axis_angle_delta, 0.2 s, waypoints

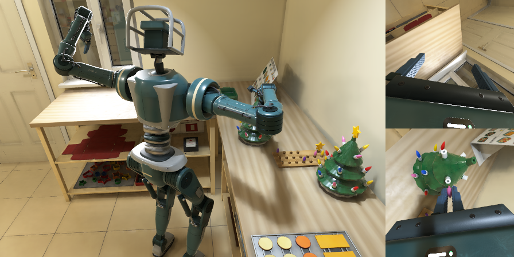R 368 -373 234, 60 25 -76, 79 -5 61, 11. L 83 632 538, 5 64 -77, -2 77 64, 110. Base. Camera -808 -734 835, 71 49 -51, 54 -84 -5

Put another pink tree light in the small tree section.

right position: 0.2 0.1 -0.3; gripper: 0.9
base: 0.0 0.0 0.0
